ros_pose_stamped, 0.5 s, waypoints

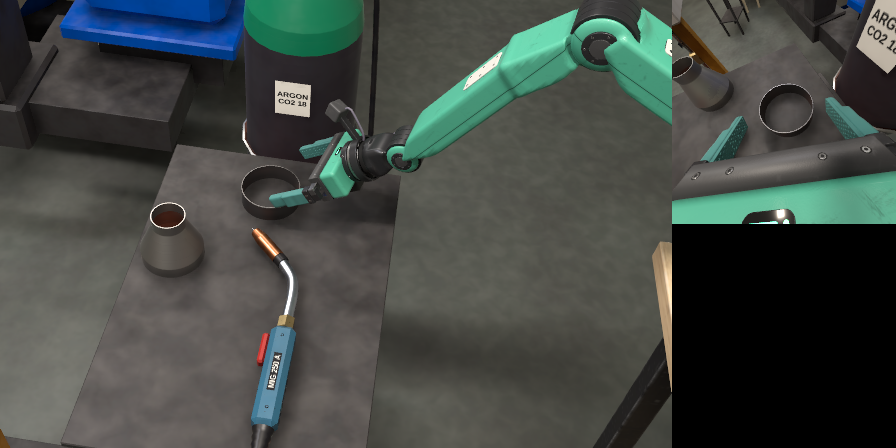R 672 -163 73, 78 -19 -59, -24 -97 0, 110. Camera 529 765 1031, 5 -66 -75, -99 -14 6
pose: {position: {x: 0.6724, y: -0.1630, z: 0.0727}, orientation: {x: 0.886, y: -0.106, z: 0.448, w: 0.054}}
gripper: {position: 0.1100}

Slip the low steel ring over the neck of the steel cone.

pose: {position: {x: 0.7048, y: -0.1700, z: 0.0270}, orientation: {x: 0.885, y: -0.105, z: 0.450, w: 0.053}}
